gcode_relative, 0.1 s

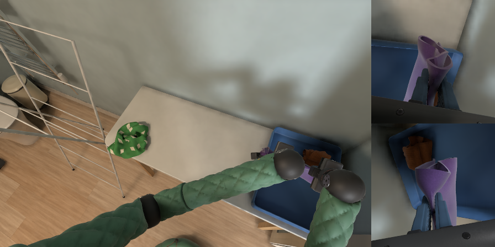R 729 -340 196, 48 1 -88, -88 0 -48, 8. L 730 -196 198, 48 0 -88, 88 0 48, 16. Base. Camera 368 -44 953, 41 27 -87, 43 -90 -8

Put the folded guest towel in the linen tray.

T1 G91 G1 X7.2 Y-14.6 Z-2.8 A0.0 B0.0 C0.0 S4.3
T2 G91 G1 X7.3 Y-14.1 Z-1.6 A0.0 B0.0 C0.0 S8.2
